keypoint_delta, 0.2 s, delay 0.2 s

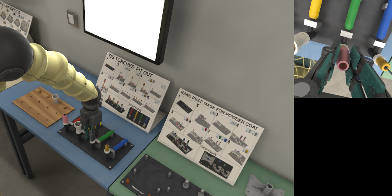R -162 896 779, 0 100 0, 82 0 -58, 21. Base. Camera 1026, 6 64 76, 100 -10 0

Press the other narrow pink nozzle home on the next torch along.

R499506500518499487484499512 B500500500
